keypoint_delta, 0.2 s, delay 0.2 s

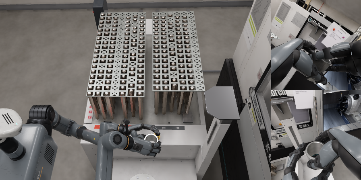R 22 1151 523, 36 76 54, 83 1 -56, 59, tips 17 10 124, 27 84 125, 6 87 125, -16 81 121. L 16 1165 528, 70 21 -69, -72 20 -67, 90, tips 17 7 124, 28 -100 125, 6 -100 124, -17 -100 121. Camera 1944, -4 81 58, 100 5 0

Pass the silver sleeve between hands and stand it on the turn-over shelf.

R500499500511500492487500509t502520498i499489499m500494499r500498500 L505500494504499504497501498t500498500i500502500m500502500r500502500
